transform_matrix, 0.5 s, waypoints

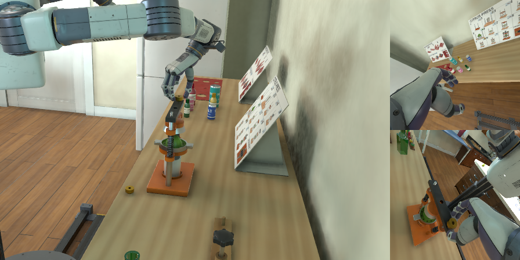R 523 -171 273, -1 0 -100, -99 -14 1, 38, tips 14 20 124, 23 73 125, 6 73 125, -10 40 66, -21 39 60. L 470 328 383, 0 0 -100, -100 0 0, 52, tips 15 -13 124, 24 -80 125, 7 -80 125, -10 -40 66, -21 -39 60. Base. Camera 35 -1243 636, 43 82 -38, 90 -44 7
right matrix: 0.135 -0.991 -0.008 0.523 -0.991 -0.135 0.001 -0.171 -0.002 0.008 -1.000 0.273; gripper: 0.038; thumb: 0.014 0.020 0.124; index: 0.023 0.073 0.125; middle: 0.006 0.073 0.125; ring: -0.010 0.040 0.066; little: -0.021 0.039 0.060
left matrix: -0.002 -1.000 0.005 0.470 -1.000 0.002 0.004 0.328 -0.004 -0.005 -1.000 0.383; gripper: 0.052; thumb: 0.015 -0.013 0.124; index: 0.024 -0.080 0.125; middle: 0.007 -0.080 0.125; ring: -0.010 -0.040 0.066; little: -0.021 -0.039 0.060
base: 0.000 0.000 0.000

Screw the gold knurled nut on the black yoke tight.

right matrix: 0.127 -0.992 -0.009 0.523 -0.992 -0.127 -0.001 -0.171 0.000 0.009 -1.000 0.273; gripper: 0.029; thumb: 0.015 0.025 0.124; index: 0.023 0.068 0.125; middle: 0.006 0.069 0.125; ring: -0.010 0.040 0.065
left matrix: -0.002 -1.000 0.005 0.471 -1.000 0.002 0.004 0.328 -0.004 -0.005 -1.000 0.383; gripper: 0.053
